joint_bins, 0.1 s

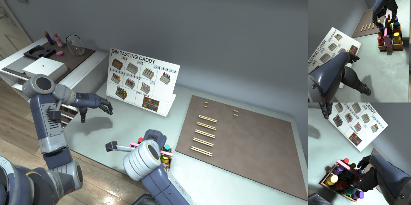R joints -90 16 31 110 -43 -102 49, 325 51 152, 0 -1 -100, 99 -12 0, 43, tips 15 18 124, 24 76 126, 6 76 125, -10 41 66, -21 39 60. L joints 43 29 -13 97 50 -115 -65, 428 300 183, 0 0 -100, -50 87 0, 96, tips 15 12 123, 21 -106 124, 4 -106 125, -13 -107 122, -28 -104 102. Torso joints 634. Base. Camera 108 11 710, 63 8 -78, 12 -99 0

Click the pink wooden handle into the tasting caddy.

128 135 129 131 123 124 120 131 128 127 128 128 129 128 128 129 128 128 128 128 128 128 128 128 128 128 128 128 128 128 255 128 128 128 128 128 128 128 128 128 128 128 128 128 128 128 129 128 128 128
